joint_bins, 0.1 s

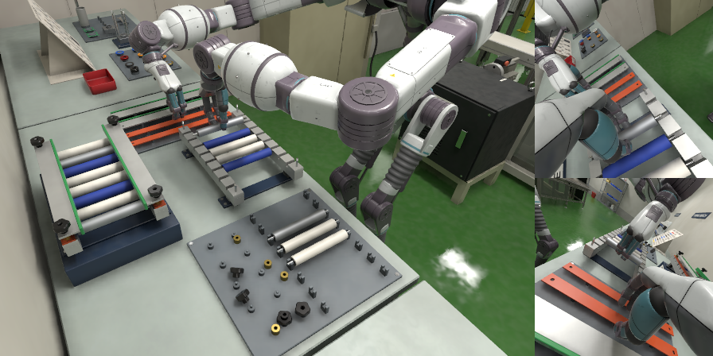R joints 71 54 -47 84 103 -81 -72, 706 -347 53, 1 4 -100, 0 100 4, 32, tips 22 32 153, 33 84 154, 9 85 154. L joints 99 18 -85 95 82 -72 -14, 629 -148 86, 0 28 -96, -1 96 28, 18, tips 21 -40 153, 34 -78 154, 9 -79 154. Torso joints 484. Base. Camera 1034 774 723, -40 -64 -66, -85 53 0

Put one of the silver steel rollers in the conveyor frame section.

128 128 128 128 128 128 128 70 128 128 128 128 128 128 128 128 128 127 128 128 128 127 129 128 7 128 128 128 128 128 128 128 128 128 128 128 128 128
